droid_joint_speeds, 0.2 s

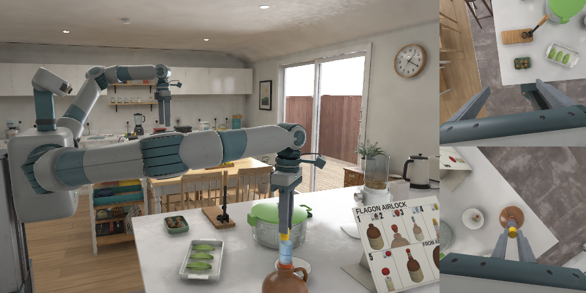R joints 109 52 -109 60 -78 93 -119, 686 -551 310, -1 0 -100, -81 -58 0, 23. L joints -26 142 40 91 135 -91 31, 552 332 538, 0 0 -100, 0 -100 0, 128. Torso joints 851. Base. Camera 202 -1221 680, 39 91 -17, 92 -39 -1

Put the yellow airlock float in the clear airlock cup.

[0.00, 0.00, 0.00, -0.02, 0.00, 0.00, -0.01, 0.85, 0.01, 0.00, 0.00, 0.01, 0.00, 0.00, 0.00, 0.00, 0.000, 0.000, 0.000, 0.00]
